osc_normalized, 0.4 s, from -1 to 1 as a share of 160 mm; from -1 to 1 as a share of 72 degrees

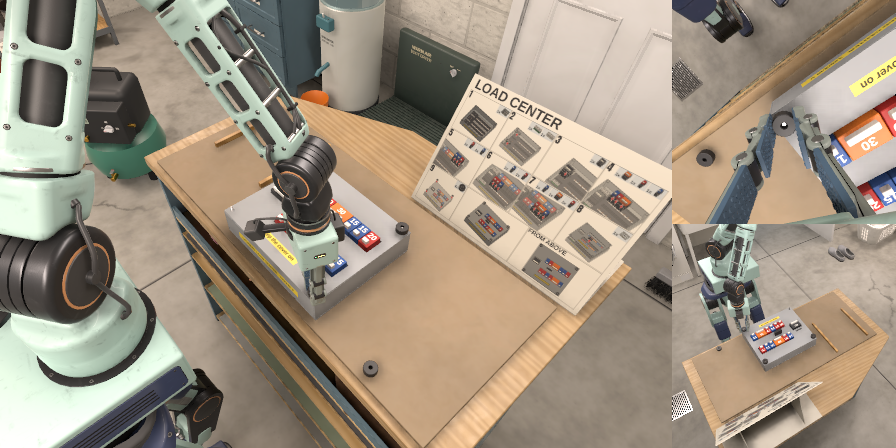R 339 -67 94, 0 0 -100, 36 93 0, 23. Base. Camera 80 -432 774, 43 50 -75, 75 -66 -1

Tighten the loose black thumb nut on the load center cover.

[0.002, 0.003, 0.002, 0.006, 0.004, 0.090, 0.48, 0.000, 0.000, 0.000]
